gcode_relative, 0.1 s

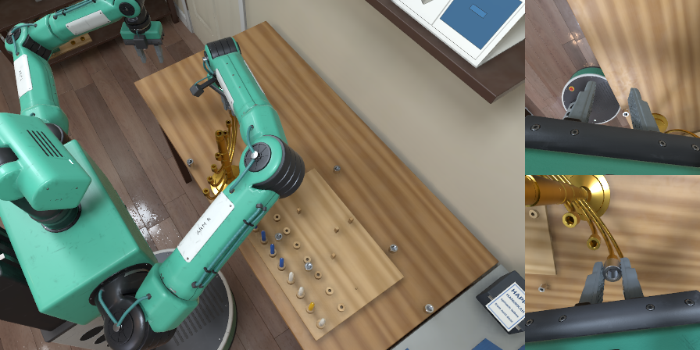R 540 151 263, 0 0 -100, -20 98 0, 22. L 445 451 284, 0 0 -100, 80 -60 0, 44. Base. Camera 226 -487 1146, 26 40 -88, 81 -58 -3

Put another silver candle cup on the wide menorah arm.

T1 G91 G1 X0.0 Y0.0 Z0.0 A0.0 B0.0 C0.0 S34.2
